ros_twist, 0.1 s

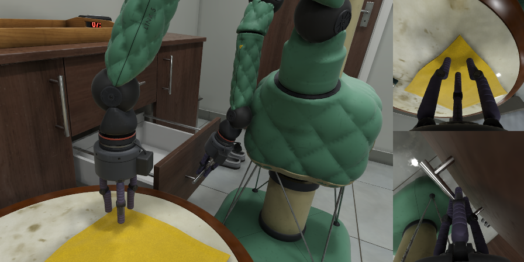R 288 149 421, 40 0 -92, 92 0 40, 19. L 300 556 542, 0 0 -100, -27 -96 0, 36. Camera 2 898 912, 36 -84 -40, -90 -43 9

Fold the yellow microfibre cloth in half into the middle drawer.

right_twist: {linear: {x: 0.000, y: 0.000, z: 0.000}, angular: {x: 0.00, y: 0.00, z: 0.00}}
right_gripper: {position: 0.000}
left_twist: {linear: {x: -0.018, y: 0.011, z: -0.016}, angular: {x: -0.01, y: 0.00, z: -0.04}}
left_gripper: {position: 0.036}
